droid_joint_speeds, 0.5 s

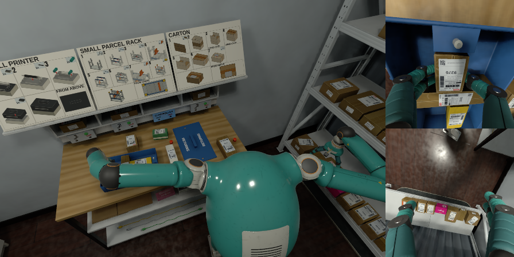R joints -42 64 66 130 -91 93 158, 199 -520 71, 0 0 -100, 87 50 0, 126, tips 0 -75 146, 12 74 147, -12 74 147. L joints 90 127 -105 85 -47 58 -31, 289 668 47, 13 -14 -98, 98 14 11, 43, tips 0 30 145, 12 -30 146, -12 -30 146. Torso joints 387. Base. Camera -365 265 1084, 67 -5 -74, -11 -99 -3

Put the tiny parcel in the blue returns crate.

[0.00, 0.00, 0.00, 0.00, 0.00, 0.00, 0.00, 0.00, 0.000, 0.000, 0.000, 0.000, 0.000, 0.000, 0.000, 0.000, 0.000, 0.00, -0.01, -0.02, -0.02, 0.02, -0.01, -0.02, 0.77, 0.000, 0.000, 0.000, 0.000, 0.000, 0.000, 0.000, 0.000, 0.000, 0.000, 0.000, 0.000, 0.000]
